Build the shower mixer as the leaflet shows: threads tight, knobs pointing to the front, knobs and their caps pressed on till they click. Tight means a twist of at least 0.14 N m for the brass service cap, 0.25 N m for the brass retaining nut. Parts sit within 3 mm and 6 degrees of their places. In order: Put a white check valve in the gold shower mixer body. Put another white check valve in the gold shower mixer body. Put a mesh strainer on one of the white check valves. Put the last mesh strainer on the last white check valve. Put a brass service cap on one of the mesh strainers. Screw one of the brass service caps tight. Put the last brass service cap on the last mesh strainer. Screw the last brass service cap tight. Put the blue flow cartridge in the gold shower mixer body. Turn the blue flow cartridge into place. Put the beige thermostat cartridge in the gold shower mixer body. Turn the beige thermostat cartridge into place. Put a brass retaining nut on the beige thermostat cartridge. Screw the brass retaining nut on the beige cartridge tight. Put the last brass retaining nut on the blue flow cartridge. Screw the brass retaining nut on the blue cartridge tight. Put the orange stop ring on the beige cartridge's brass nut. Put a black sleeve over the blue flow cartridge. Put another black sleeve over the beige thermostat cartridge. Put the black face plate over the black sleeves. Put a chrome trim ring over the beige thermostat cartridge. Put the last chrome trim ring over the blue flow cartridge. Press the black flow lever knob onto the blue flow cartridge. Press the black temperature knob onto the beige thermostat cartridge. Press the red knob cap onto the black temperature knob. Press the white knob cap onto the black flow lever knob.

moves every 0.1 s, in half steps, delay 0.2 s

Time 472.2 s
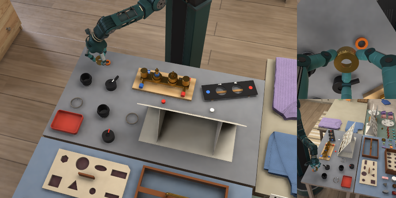C558 R426809504499600500600501508039t500472652i524514652m476514652e497751546

R580468473499464497500
R580472470498462499500
R580476470498462499500
R579480472501462498500
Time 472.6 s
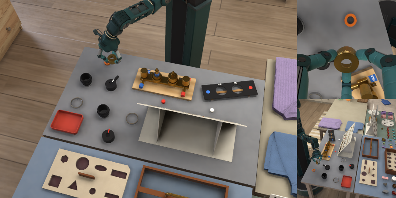C558 R443801499499600500594500534039t500472652i524514652m476514652e504750553

R579480472501462498500
R580480470499462497500
R581480471499462497500
R582482470499462497500
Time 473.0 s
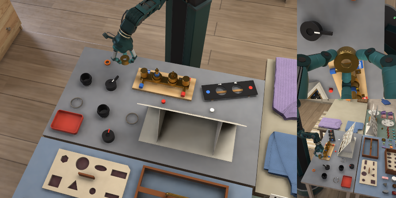C558 R459796493499600501581501558039t500472652i524514652m476514652e505749560

R584486470499460497500
R586492471501460498500
R585496473501462498500
R582500474499462497500
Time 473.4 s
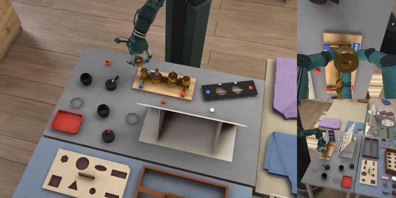C558 R477792487499600500562500578039t500472652i524514652m476514652e501749564

R566516479499466497500
R547532487499470497500
R523538494501480498500
R508532497500488500500
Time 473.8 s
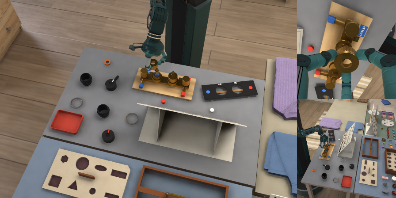C558 R493793482499600500539500592039t500472652i524514652m476514652e497749563

R501518498498496499500
hold
hold
hold
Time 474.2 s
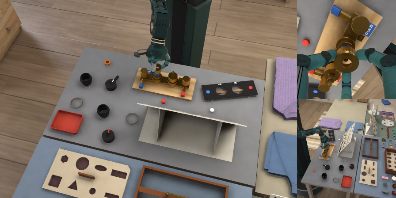C558 R496799482499600500529500596039t500472652i524514652m476514652e496749564

R500502500
R499504497
R500506496
R500506496
R499508497
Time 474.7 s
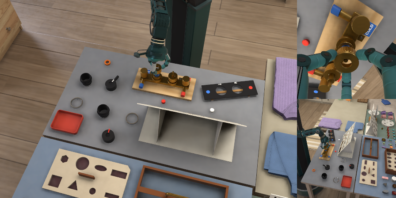C558 R496800482500600500529500596039t500472652i524514652m476514652e496749564

R498510499
R500510500
R500510500
R500508500
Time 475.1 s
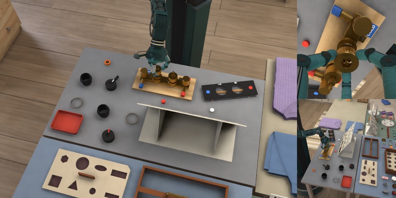C558 R496801481500600500529500596039t500472652i524514652m476514652e496749563

hold
hold
hold
hold
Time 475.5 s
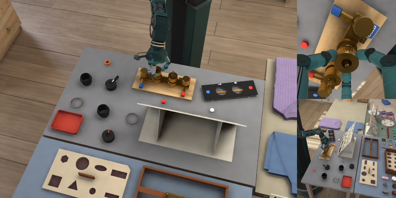C558 R496803481500600500529500596039t500472652i524514652m476514652e496749564

R501500503
R501502503
R501506503
R499508502
R500508500
R500506500
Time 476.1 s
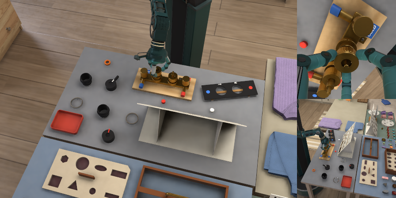C558 R496804481500600500529500596039t500472652i524514652m476514652e496749564

R500506500
R500506500
R500508500
R500508500
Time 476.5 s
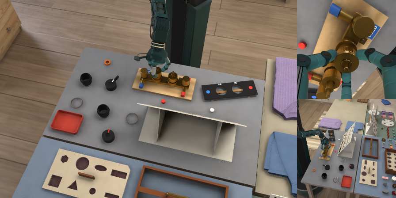C558 R496805481500600500529500596039t500472652i524514652m476514652e496749564

R500506500
R500506500
R500506500
R500508500
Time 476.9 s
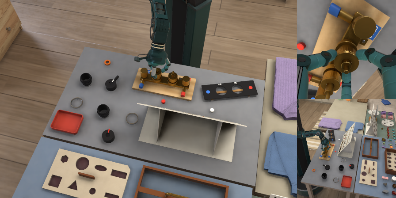C558 R496807481500600500529500596039t500472652i524514652m476514652e496749564

R500508500
R500506500
hold
hold
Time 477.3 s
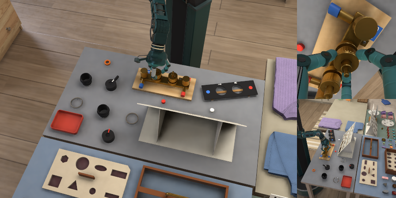C558 R496808481500600500529500596039t500472652i524514652m477514652e496749564

R500502500500520500500t500513495i485490493
R500502500500540500500
R500502500500550500500
R500502500500552500500
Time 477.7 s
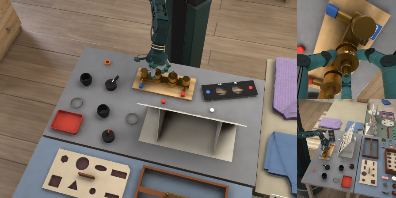C558 R496808481500600500538500593039t500472652i524514652m477514652e496749564

R502502501502554501500
R501502503502554501500
R501502503500554500500
R501502503500552500500
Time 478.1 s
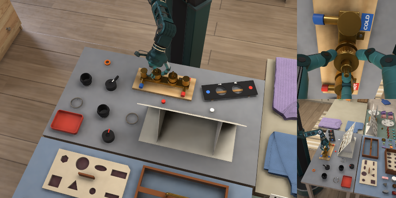C558 R496808481500600500569500573039t500472652i524514652m477514652e495750560

R502502501502552501500
R500502500503552499500
R499502502501552498500
R501502503500552500500
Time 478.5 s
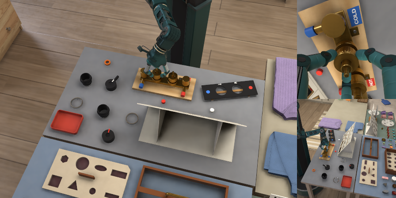C558 R496808481500600500591500542039t500472652i524514652m477514652e496751554

R502502501502554501500
R502502501502550501500
R502502501502532501500
hold
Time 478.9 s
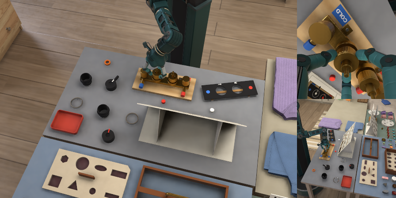C558 R496808481500600500600500506039t500472652i524514652m477514652e497751547

hold
R500500500500500500500i485490494m515490493
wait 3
R500500500
hold
